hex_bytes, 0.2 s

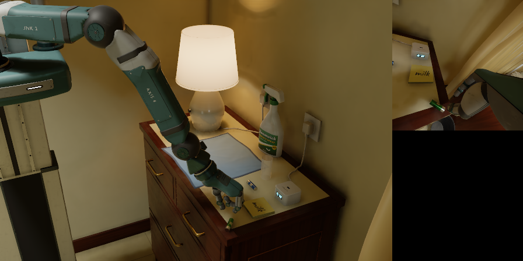R 89 740 915, 4 99 15, 92 2 -39, 10, tips 15 29 124, 15 65 125, 6 43 74. Camera 828, 0 47 88, 100 1 0

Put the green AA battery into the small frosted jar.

7E880689F800800800E34800800800800800800800800800
